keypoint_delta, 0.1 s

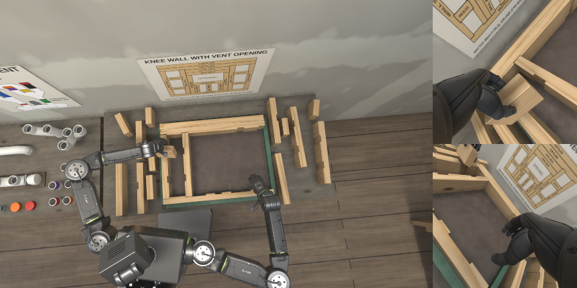R 181 1212 33, 0 100 -1, -37 1 93, 49, tips 13 9 104, 18 70 105, 4 70 106, -10 70 103, -23 71 92. L -294 1275 234, 6 96 -29, -13 -28 -95, 32, tips 12 -16 105, 19 -60 106, 3 -60 105, -11 -59 102, -23 -59 92. Base. Camera 1460, 0 98 20, 100 0 0

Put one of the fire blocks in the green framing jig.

R500500500502500495499501504t500500501i500500500m500500500r500501500l500500500 L524501521519500510506494481t501462485i499521493m500510497r500506498l500501500 B500500500
